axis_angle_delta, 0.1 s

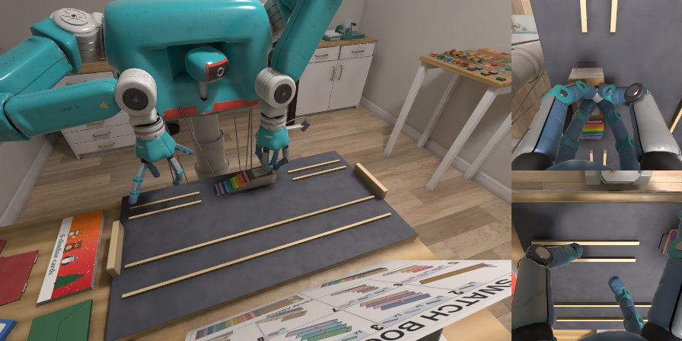R 345 -143 102, 0 0 -100, 71 71 0, 45, tips 0 -29 123, 96 0 108, 0 29 123, -96 0 108. L 360 125 80, 0 0 -100, 71 71 0, 8, tips 0 12 122, 11 0 122, 0 -10 122, -11 0 122. Base. Camera 825 -70 495, -72 23 -65, 31 95 -1

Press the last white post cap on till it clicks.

right gripper: 4.6; thumb: 0.0 0.0 0.0; index: 0.0 0.0 0.0; middle: 0.0 0.1 -0.1; ring: 0.0 0.0 0.0
left position: 0.0 0.1 -0.1; gripper: 0.0; thumb: 0.0 -0.5 -0.3; index: -0.8 0.1 -0.4; middle: 0.0 0.8 -0.4; ring: 0.9 0.1 -0.5
base: 0.0 0.0 0.0
